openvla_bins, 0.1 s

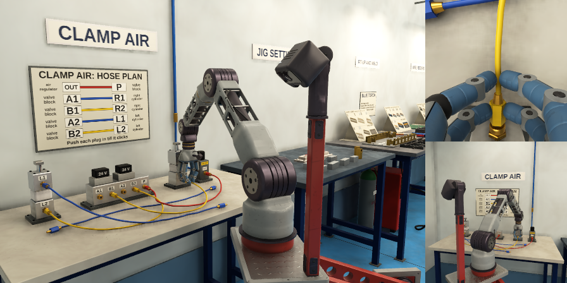R -113 180 1635, -1 99 16, -71 10 -69, 1, tips 18 -6 148, 18 11 147, -18 14 145, -18 -12 145. Base. Camera 474, -1 -99 -15

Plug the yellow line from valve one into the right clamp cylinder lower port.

127 128 129 128 128 128 0 128 128 128 128 128 128 128 128 128 128 128 128 128 128 128
